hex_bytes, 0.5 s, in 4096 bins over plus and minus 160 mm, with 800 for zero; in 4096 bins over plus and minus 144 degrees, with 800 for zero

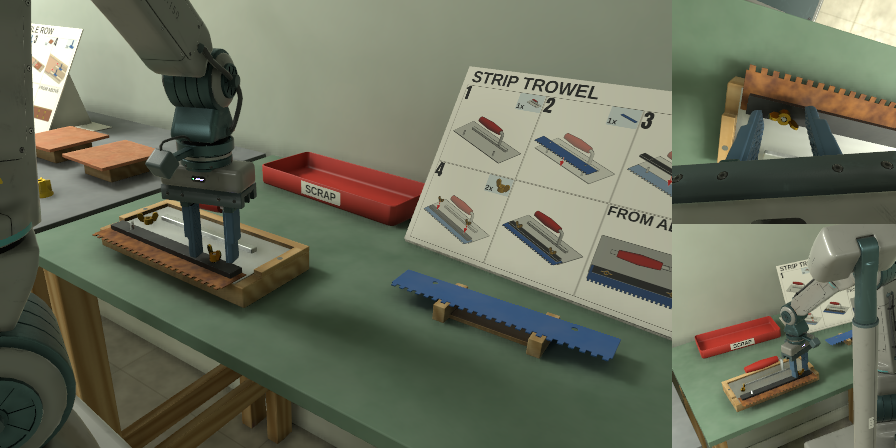R -158 335 680, 0 100 0, -96 0 28, 42. Base. Camera 396, 1 40 92, 100 -1 0

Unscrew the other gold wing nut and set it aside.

80480C8087FE7FFB8E9DD800800800
